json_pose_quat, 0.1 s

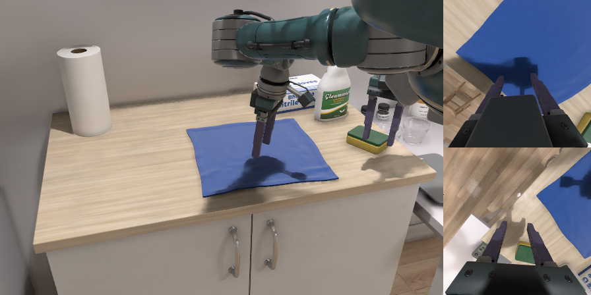R 288 -23 100, -6 7 -100, 78 62 0, 44. L 379 226 67, 8 10 -99, 75 -66 0, 59. Camera -449 547 578, 83 -22 -50, -26 -96 -1
{"right": {"position": [0.288, -0.023, 0.100], "rotation": [0.041, -0.434, -0.900, -0.019], "gripper": 0.044}, "left": {"position": [0.379, 0.226, 0.067], "rotation": [0.027, -0.909, -0.412, -0.056], "gripper": 0.059}}

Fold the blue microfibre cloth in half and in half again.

{"right": {"position": [0.291, 0.008, 0.087], "rotation": [0.046, -0.449, -0.892, -0.023]}, "left": {"position": [0.355, 0.280, 0.065], "rotation": [0.020, -0.921, -0.388, -0.029], "gripper": 0.044}}
